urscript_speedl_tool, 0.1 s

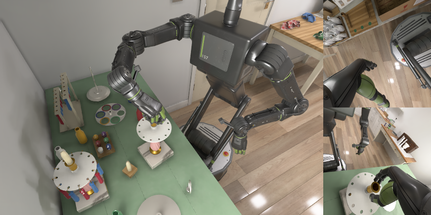R -42 599 503, 0 100 1, 95 1 -31, 36, tips 15 21 125, 24 73 125, 6 72 125, -10 40 66, -21 39 60. L 438 931 616, 60 62 50, 31 -76 58, 96, tips 15 12 123, 21 -106 124, 4 -106 125, -13 -107 122, -28 -104 102. Base. Camera 1630, -1 73 69, 100 1 0

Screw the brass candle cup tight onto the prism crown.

speedl(in_tool([-0.004, 0.009, -0.002, 0.00, 0.00, -0.99]), a=5) # right
rq_move(159) # right
set_thumb([0.000, 0.000, 0.000]) # right
set_index([0.000, 0.000, 0.000]) # right
set_middle([0.000, 0.000, 0.000]) # right
set_ring([0.000, 0.000, 0.000]) # right
set_little([0.000, 0.000, 0.000]) # right
speedl(in_tool([0.000, 0.000, 0.000, 0.00, 0.00, 0.00]), a=5) # left
rq_move(0) # left
set_thumb([0.000, 0.000, 0.000]) # left
set_index([0.000, 0.000, 0.000]) # left
set_middle([0.000, 0.000, 0.000]) # left
set_ring([0.000, 0.000, 0.000]) # left
set_little([0.000, 0.000, 0.000]) # left
set_base([0.000, 0.000, 0.00])
